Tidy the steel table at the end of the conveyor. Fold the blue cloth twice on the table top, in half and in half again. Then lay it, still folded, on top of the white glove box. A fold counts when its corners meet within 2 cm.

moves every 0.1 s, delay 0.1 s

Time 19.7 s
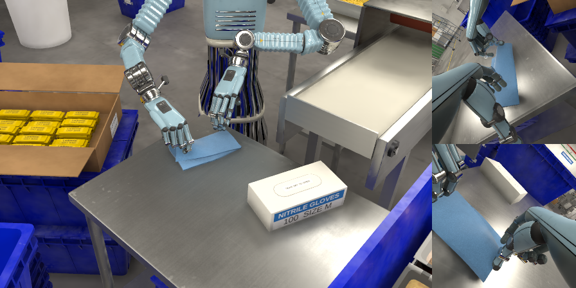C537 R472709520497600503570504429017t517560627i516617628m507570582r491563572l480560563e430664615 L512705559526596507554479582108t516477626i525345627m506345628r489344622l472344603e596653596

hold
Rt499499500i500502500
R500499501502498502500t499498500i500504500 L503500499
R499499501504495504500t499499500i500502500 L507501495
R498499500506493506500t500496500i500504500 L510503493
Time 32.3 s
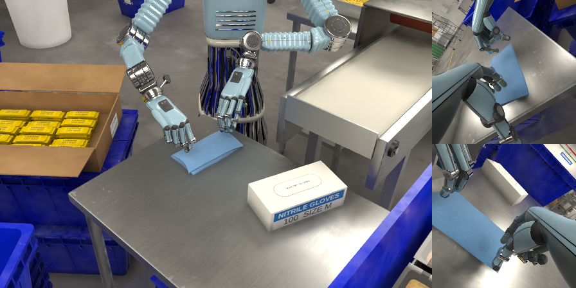C537 R474708521497600503570504428017t517560628i516617628m507570581r491563571l479560562e429664616 L517705555526596507554479582108t516477626i525345627m506345627r489344622l472344603e601650596

hold
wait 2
R503503497 L501504503
R506506494 L502509505
R507509494 L502511504
R504510496500500500500 L501511503
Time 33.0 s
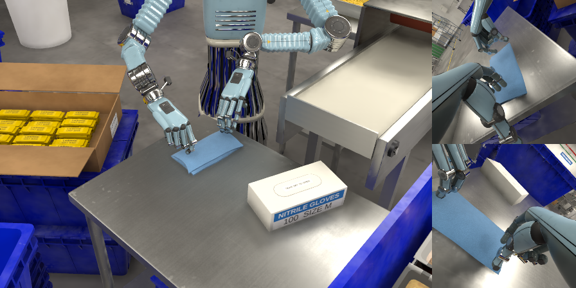C537 R475710520497600503570504429017t517560628i516617628m507570581r491563571l479560562e430664615 L517706556526596507554479582108t516477626i525345628m506345627r489344622l472344603e601651597

R502511499 L500510502
R500509501 L501508501
R496506506 L504505499
R493502512t499501499 L507502499499500501500
R490501517i500499500 L509501498499500501500
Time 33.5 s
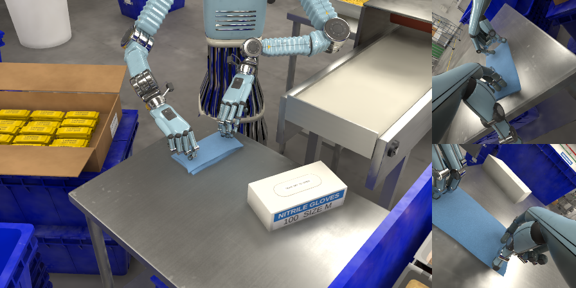C537 R476714520497600503570504429017t517560628i516618627m507570581r491563571l479560562e432666615 L518711556526596507554480582108t516477626i525344627m506345627r489344622l472344603e602653599

R489501521 L510502497498500501500
R489502524500500499500 L510502495498500501500i499501500
R490502527 L510502494498500501500
R492501530500500499500i500498500 L508502493498500501500
R493502532499499499500 L506502492498499501500
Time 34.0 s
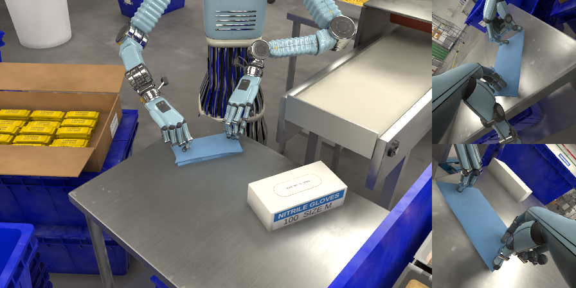C537 R471715531498600501570502428016t517561627i516618627m507570581r491563571l479560562e425667627 L523712554523597503555484582108t516477626i525345627m506345627r489344622l472344603e607652602

R495502532499499498500e492505533 L504502491498499501500
R497502532499500498500 L501502491498500502500
R500502531499500498500 L499502491498500502500
R502502530499500498500 L497501492498500501500
R503502528498500498500 L495501493498500501500
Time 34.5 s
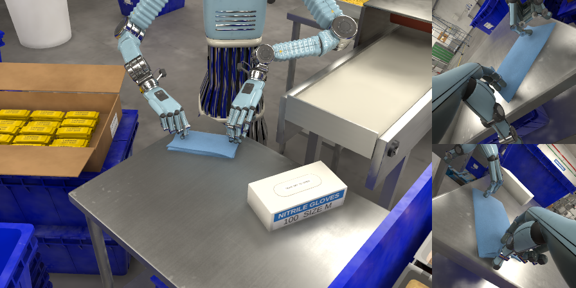C537 R469715548501600498570498428016t517561627i516617627m507570581r491563571l479560562e421669645 L524713549520598499555489583108t516477626i524345627m506345627r489344622l472344603e608653603

R505502526498499498500 L494501493498500501500i501500500
R506502522499499498500 L495502495e495501497
R504502518499500497500i500499501 L495500497499500501500e496500497
R497504516494500493500 L494496500e497500497
R490505515489499489500 L495491503e498498497
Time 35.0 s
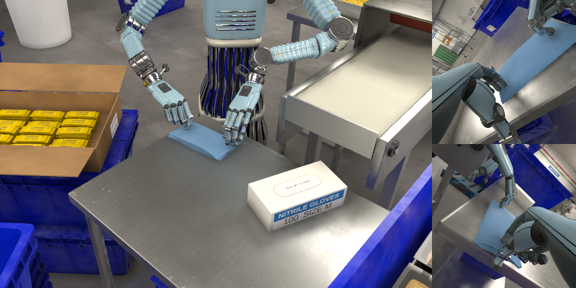C537 R472715560506600494569491429016t517561627i516617627m507570581r491563571l479560562e420669659 L521713546518598496555493583108t516477626i525345627m506345627r489344622l472344603e606654602

R486507513487499487500 L496485503e499495496
R487508512487500486500i501499500 L498484503e501493496
R489508510487501486500 L500491506502502502500
R491507509487500487500 L500498509503504504500
R493507507487500488500 L500501511504505505500
